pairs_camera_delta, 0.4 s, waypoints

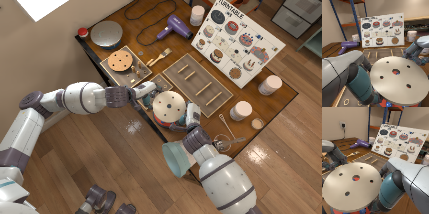R 102 33 891, -32 6 94, 49 -84 22, 46, tips 19 14 153, 21 106 154, 9 54 91. L -19 -34 913, 41 45 79, -49 84 -23, 38, tips 20 -17 153, 21 -98 155, 8 -54 90. Base. Camera 1695, -1 -34 -94

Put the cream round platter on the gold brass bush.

R: position x=-2 y=+7 z=+19 rotation rx=-0.2 ry=-0.2 rz=-0.2 grip=-3 thumb thumb_x=+3 thumb_y=+3 thumb_z=+0 index index_x=+1 index_y=-2 index_z=+0 middle middle_x=+0 middle_y=+0 middle_z=+0 | L: position x=+1 y=+11 z=+19 rotation rx=-0.1 ry=-0.3 rz=+0.3 grip=-2 thumb thumb_x=+2 thumb_y=-1 thumb_z=+0 index index_x=+0 index_y=+2 index_z=+0 middle middle_x=+0 middle_y=+0 middle_z=+0 | base forward=+0 left=+0 turn_left=+0.0
